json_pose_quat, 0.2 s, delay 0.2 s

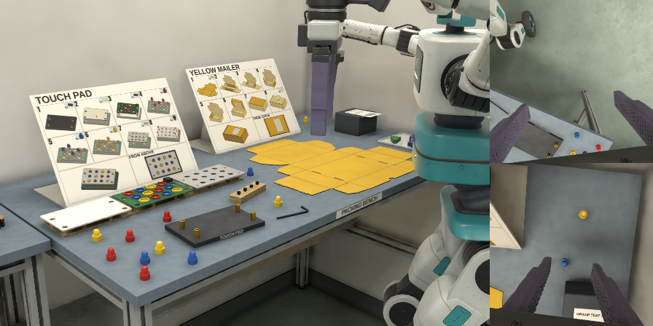R 432 -682 959, 10 -7 -99, -60 -80 0, 61. L 333 499 1133, 0 0 -100, 0 100 0, 128. Base. Camera 254 1450 1354, 21 -93 -30, -98 -22 0
{"right": {"position": [0.432, -0.682, 0.959], "rotation": [0.020, 0.947, -0.314, 0.059], "gripper": 0.061}, "left": {"position": [0.333, 0.499, 1.133], "rotation": [0.000, 0.000, 1.000, 0.000], "gripper": 0.128}, "base": [0.000, 0.000, 0.000]}

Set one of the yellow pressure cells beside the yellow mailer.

{"right": {"position": [0.468, -0.718, 0.916], "rotation": [0.051, 0.937, -0.310, 0.153], "gripper": 0.046}}
